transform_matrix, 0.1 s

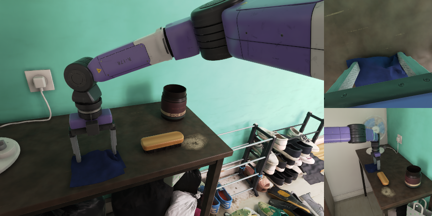R 855 -236 14, -1 1 -100, -71 -71 0, 95. Camera 496 119 443, 33 -81 -48, -92 -40 4
matrix: 0.707 -0.707 -0.009 0.855 -0.707 -0.707 0.009 -0.236 -0.013 0.000 -1.000 0.014; gripper: 0.095

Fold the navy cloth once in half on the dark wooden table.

matrix: 0.707 -0.707 -0.007 0.861 -0.707 -0.707 0.004 -0.242 -0.008 0.002 -1.000 0.012
